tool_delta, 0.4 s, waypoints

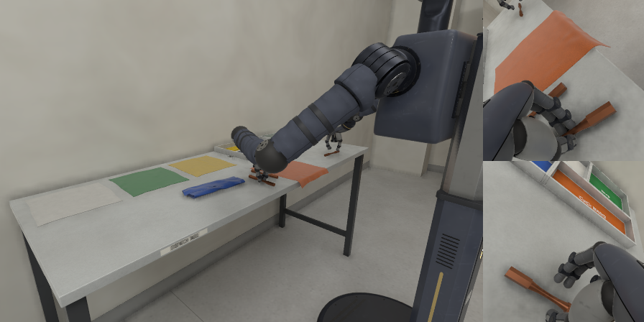R 523 371 1495, 0 100 0, -65 0 76, 34, tips 15 19 124, 24 68 126, 6 69 125, -10 40 66, -21 39 60. L 84 395 1060, 0 100 0, -74 0 -68, 4, tips 15 -37 125, 24 -56 126, 6 -56 126, -10 -40 63, -21 -39 57. Base. Camera 1211, 0 29 96, 100 0 0

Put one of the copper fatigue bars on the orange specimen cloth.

R500500510500500500491t500509499i500497499m500497499r500500499l500500499 L500500500500500500496t502481493i498508497m499510496r500500495l500499496 B500500500
